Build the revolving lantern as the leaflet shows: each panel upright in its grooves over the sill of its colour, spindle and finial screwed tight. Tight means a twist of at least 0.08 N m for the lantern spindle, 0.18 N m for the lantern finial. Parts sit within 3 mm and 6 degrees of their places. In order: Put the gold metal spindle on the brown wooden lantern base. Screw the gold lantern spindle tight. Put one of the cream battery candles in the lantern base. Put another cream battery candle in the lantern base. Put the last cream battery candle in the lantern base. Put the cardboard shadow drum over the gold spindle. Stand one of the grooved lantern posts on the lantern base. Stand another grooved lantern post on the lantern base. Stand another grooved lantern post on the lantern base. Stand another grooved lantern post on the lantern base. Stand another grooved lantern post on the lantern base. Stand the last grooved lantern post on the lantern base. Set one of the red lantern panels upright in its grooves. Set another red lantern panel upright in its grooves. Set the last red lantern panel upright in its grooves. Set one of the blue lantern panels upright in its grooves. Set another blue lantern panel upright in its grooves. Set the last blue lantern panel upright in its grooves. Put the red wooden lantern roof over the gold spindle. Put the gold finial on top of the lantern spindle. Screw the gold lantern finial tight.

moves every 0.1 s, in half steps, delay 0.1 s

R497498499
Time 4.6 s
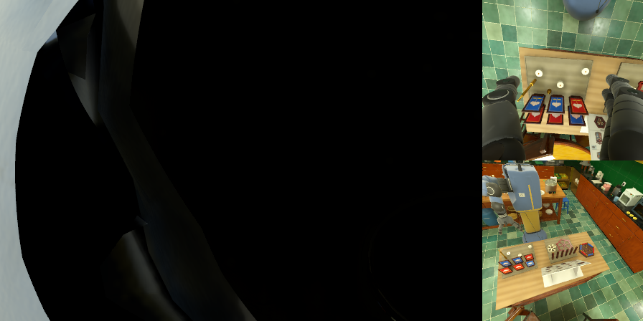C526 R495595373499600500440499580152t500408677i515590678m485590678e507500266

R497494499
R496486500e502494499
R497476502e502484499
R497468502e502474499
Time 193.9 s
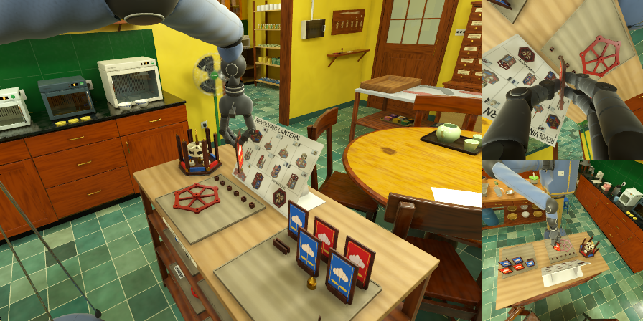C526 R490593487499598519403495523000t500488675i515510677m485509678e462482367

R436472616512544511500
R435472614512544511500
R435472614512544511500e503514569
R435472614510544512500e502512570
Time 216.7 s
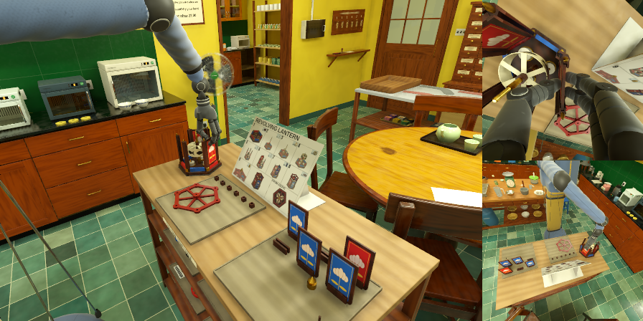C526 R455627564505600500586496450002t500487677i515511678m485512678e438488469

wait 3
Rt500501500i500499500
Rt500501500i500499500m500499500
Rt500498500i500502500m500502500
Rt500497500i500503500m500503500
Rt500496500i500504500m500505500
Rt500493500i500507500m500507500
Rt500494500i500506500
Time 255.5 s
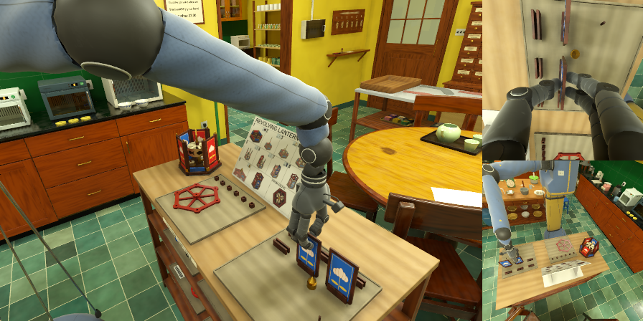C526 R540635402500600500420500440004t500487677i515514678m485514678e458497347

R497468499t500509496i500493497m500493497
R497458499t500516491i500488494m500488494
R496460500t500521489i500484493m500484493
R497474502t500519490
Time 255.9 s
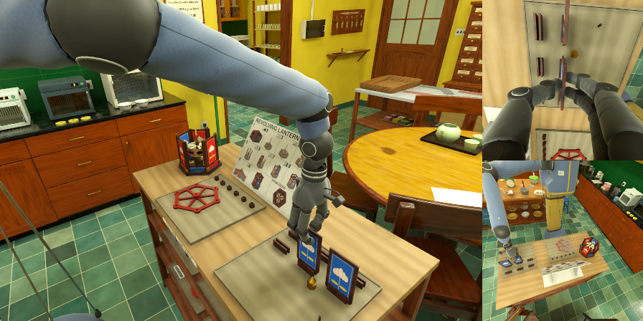C526 R540631402500600500420500440001t500489676i515512678m485512678e458495345

hold
hold
hold
R492474505500498500500
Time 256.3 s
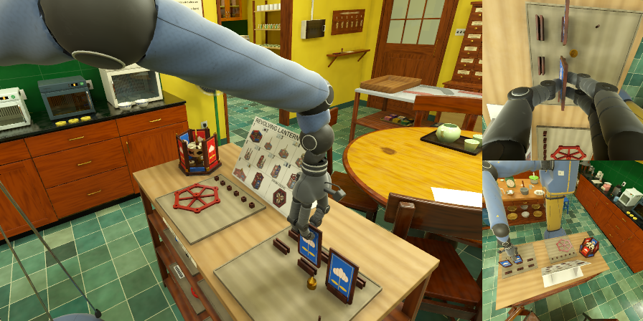C526 R540627402500600500420500440000t500490676i515511678m485511678e458494344

R484452515
R466438540502492499500e499472498
R449438565504486500500e498472497
R435446588507484500500e499476503
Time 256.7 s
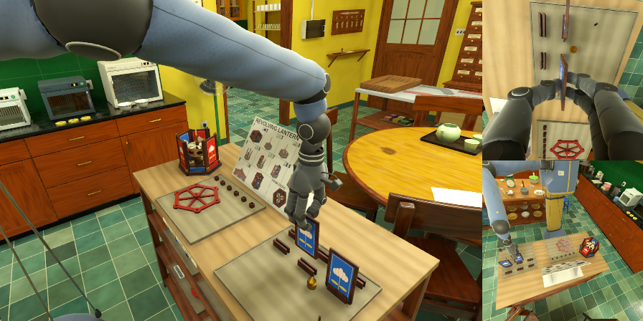C526 R538621404500600501421500439000t500490676i515511678m485511678e457489342

R427460598507482500500
R425464602507480500500
R423470603510480501500
R422470604510480501500
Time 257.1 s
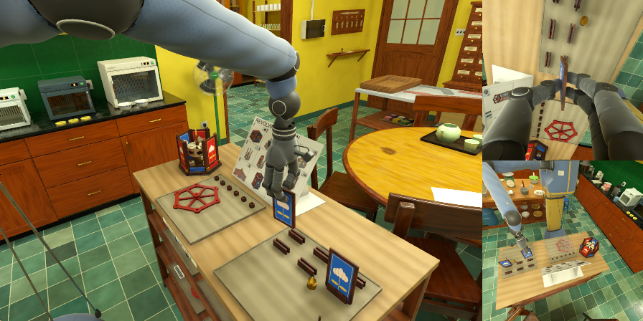C526 R522610426501600506430505428000t500490676i515511678m485511678e456485342

R422468601509480499500e508492528
R423468603509480499500e509486532
R422468604509482499500e509488532
R421470603509482499500e510494539
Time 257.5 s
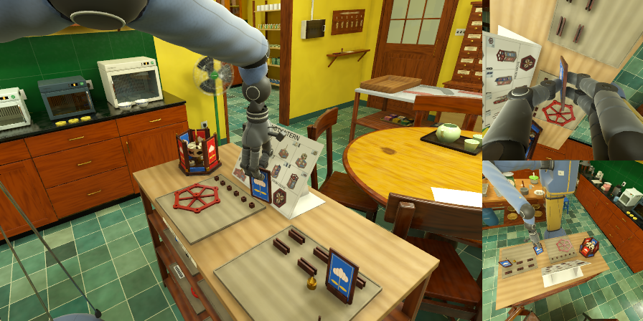C526 R506604448501599512442510419000t500490676i515511678m485511678e457482346

R423470603510480496500e511494543
R423470603510480496500e511496547
R422470601508480497500e511494550
R422468601510480496500e510494553
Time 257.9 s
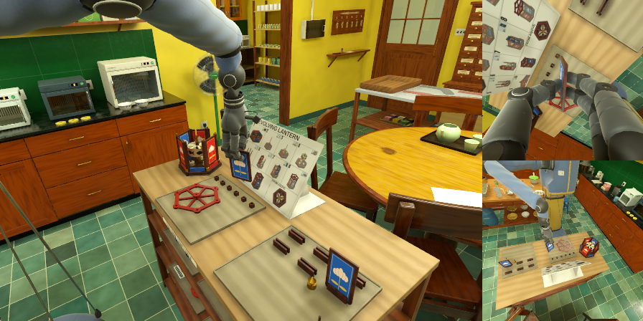C526 R492599467501599517452516413000t500490676i515511678m485511678e460479355

R422468604510480496500e509494556
R422468601510482496500e509494558
R422470601510482496500e507494564
R423470603510480496500e506494569
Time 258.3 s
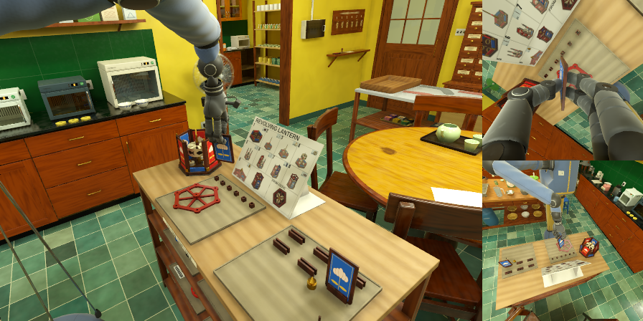C526 R474592492501597524467523408000t500490676i515511678m485511678e462477368

R422470604508480495500e505492571
R422468601508482495500e502494574
R422468601508482495500e501494575
R422470601510480494500e497492578
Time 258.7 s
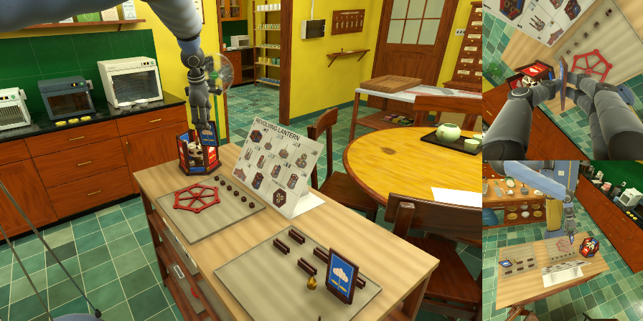C526 R458586514501596529481529406000t500490676i515511678m485511678e462474384

R422476601510482494500e495496581
R429490593508484495500e494506577
R437506580507486493500e495514570
R456530554506490494500e498528549
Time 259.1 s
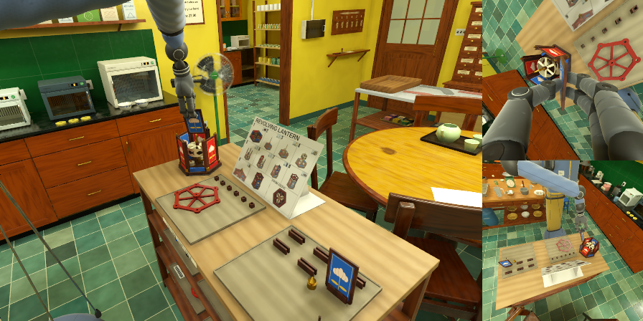C526 R442582535501594535495535406000t500490676i515511678m485511678e461472402

R473548529503494498500e500536531
R489552509e503538512
R496542500e503530505
R497522499
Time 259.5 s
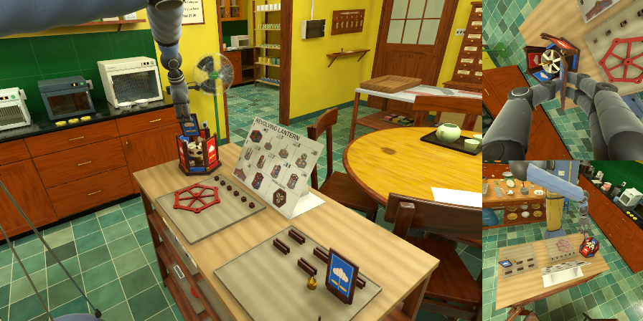C526 R436591543501593537501537407000t500490676i515511678m485511678e461477411

R496506500
hold
hold
R501496497
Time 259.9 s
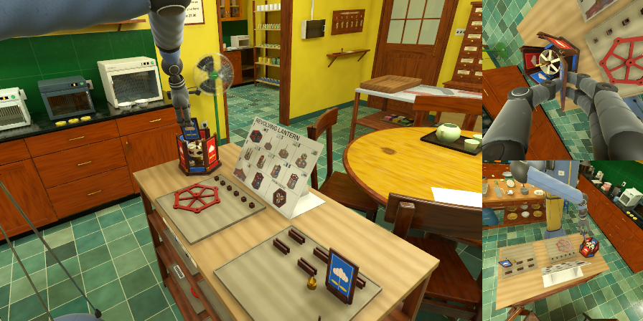C526 R436594543501593537501537407000t500490676i515511678m485511678e461479412

R505496497503500501500
R503496498
R499496498
hold
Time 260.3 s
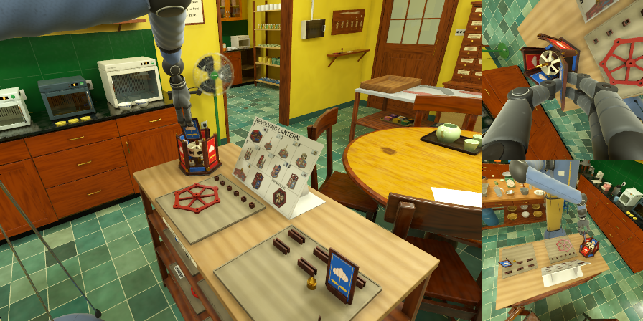C526 R437594542501592538501538408000t500490676i515511678m485511678e461480410

hold
hold
R497500499498500501500
R497502499497500502500
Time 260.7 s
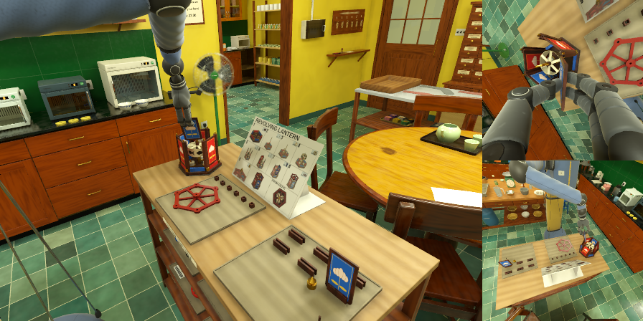C526 R437594542501592538501538408000t500490676i515511678m485511678e461480410

R496504500497500502500
R496504500
R497504499
R497502499
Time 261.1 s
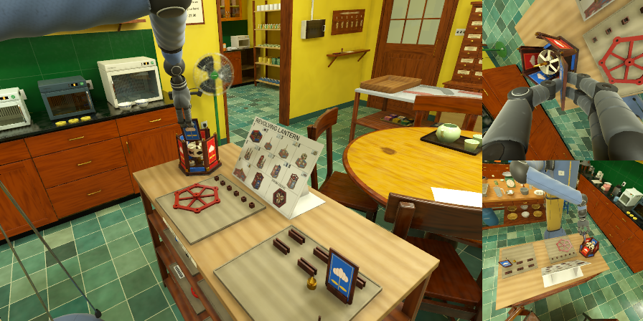C526 R437595542500593537500537407000t500490676i515511678m485511678e461480411

R497500499497500499500
R497498502494500499500
R496494509490500499500
R496492517481500500500
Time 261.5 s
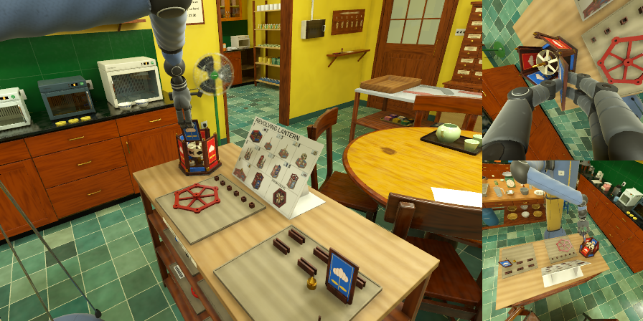C526 R437596542500594535500535406000t500490676i515511678m485511678e461480412

R497492528471500499500
R496490535466500498500
R497492540466500498500
R496496538466500498500
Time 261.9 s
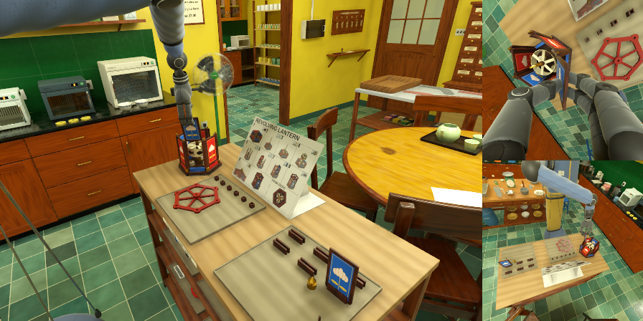C526 R437595546499598521500521402000t500490675i515512678m485512678e455474430

R495502534468502499500
R495508529474502500500t500517492i500484493m500484493e441486609
R497510518485500498500
R497510507
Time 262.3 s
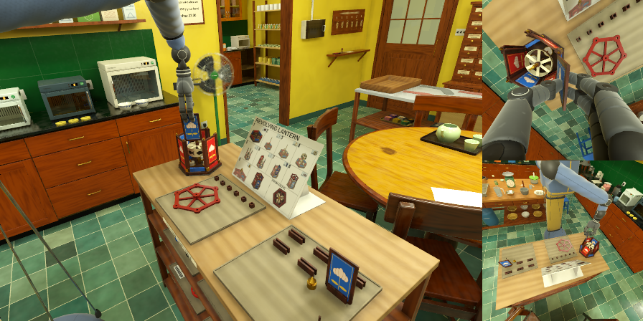C526 R437593553499600497500497400000t500491675i515512678m485512678e444470454

Rt500518491
hold
R497508499
R494498499500500500500
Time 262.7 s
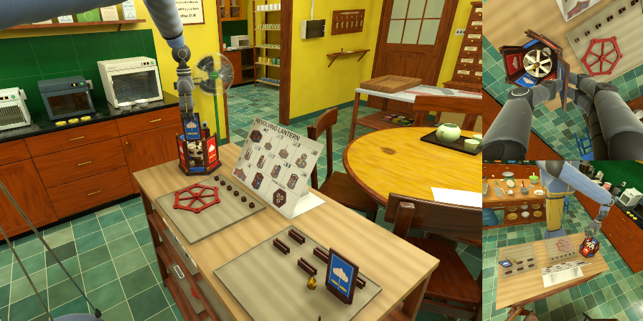C526 R437593554500600494500494400000t500491675i515512678m485512677e442469457

R495488496504500500500
R498486485514500500500
R497488473523500499500
R499496465529500501500
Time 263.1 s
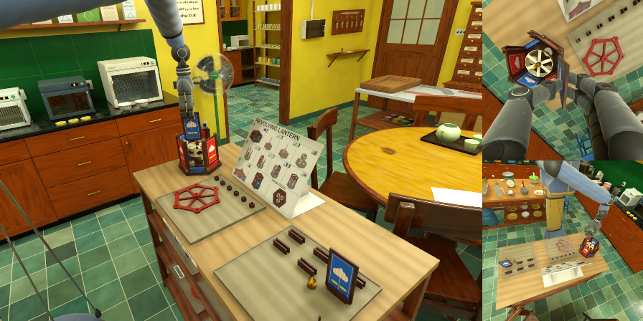C526 R437592553500600498500498400000t500490675i515512678m485512678e445468452

R496500464533500500500
R497504466534500502500
R495506470534500502500
R496504474529500501500
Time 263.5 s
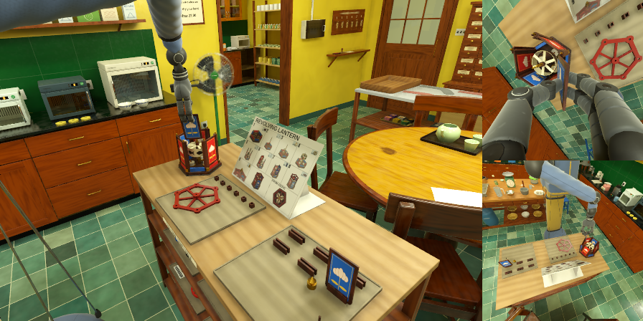C526 R437592546501598521500521402000t500490675i515512678m485512678e455471428

R496502479522500500500
R495502489513500501500
hold
hold
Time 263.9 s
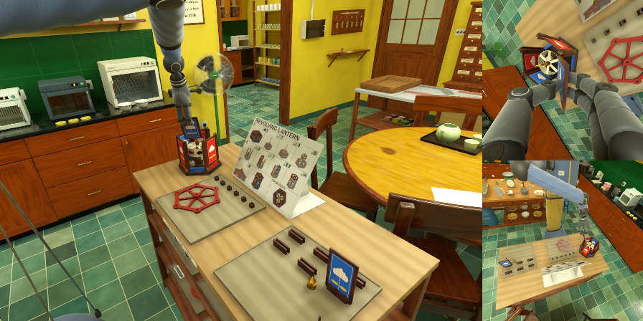C526 R437593543500593536500536407000t500490675i515512678m485512678e460477412

hold
R497496499
hold
hold
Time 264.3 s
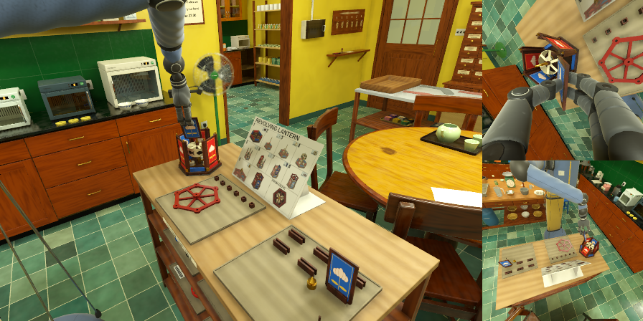C526 R437593542500593536500536407000t500490675i515512678m485512678e461477412

R497498499
hold
hold
hold
R497500502493498500500
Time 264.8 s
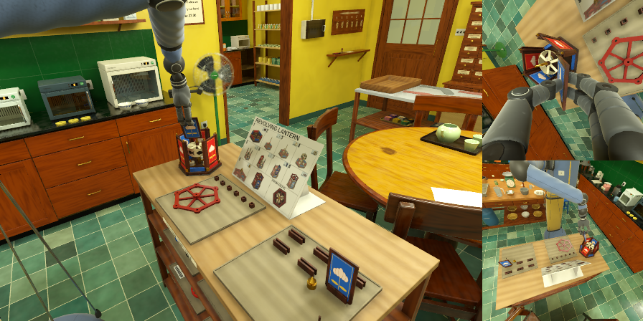C526 R437593542500593536500536407000t500490675i515512678m485512678e461477411

R498502504486498500500
hold
hold
hold
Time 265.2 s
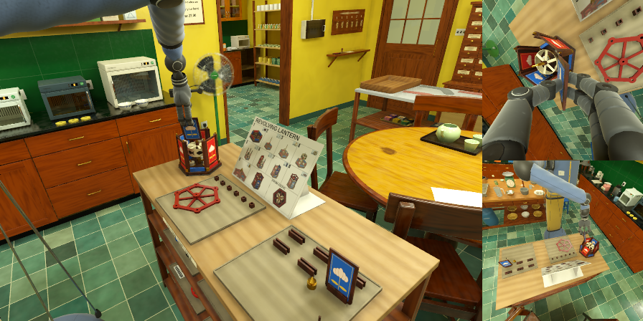C526 R437594543499595530501530405000t500490675i515512678m485512678e459475417

hold
hold
hold
hold
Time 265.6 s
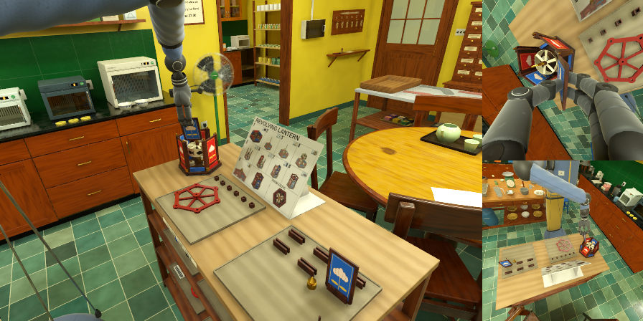C526 R437594542499595530501530405000t500490675i515512678m485512678e459475416

hold
R496498500
R496498500
hold
R497498502
hold
